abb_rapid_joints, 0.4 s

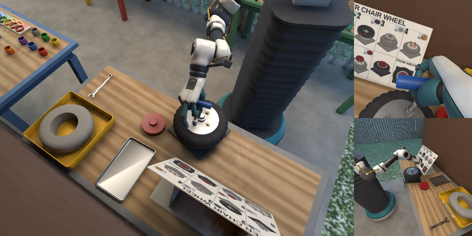R joints 10 36 98 26 -56 43, 545 -422 213, 33 26 -91, 85 -50 17, 3, tips 19 56 114, 20 43 82, 4 106 126, -6 33 56, -21 37 57. Torso joints 462. Base. Camera 961 -440 887, -51 -7 -86, -13 99 -1
MoveAbsJ [9.7,36.1,98.2,25.7,-56.0,43.3], vmax, fine, tool0;
g_MoveTo 3.2;
Set_thumb [19.4,56.3,114.3];
Set_index [20.4,43.2,81.5];
Set_middle [3.9,105.9,125.5];
Set_ring [-5.5,32.9,55.8];
Set_little [-21.2,37.4,56.6];
Set_torso [462.3];
Set_base [0.0,0.0,0.0];

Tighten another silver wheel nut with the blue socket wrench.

MoveAbsJ [12.0,27.5,97.7,3.7,-62.9,59.4], vmax, fine, tool0;
g_MoveTo 0.0;
Set_thumb [19.9,71.4,104.1];
Set_index [19.5,39.2,81.4];
Set_middle [3.9,105.5,125.5];
Set_ring [-5.4,34.6,55.4];
Set_little [-20.2,37.3,53.7];
Set_base [0.1,0.0,0.0];
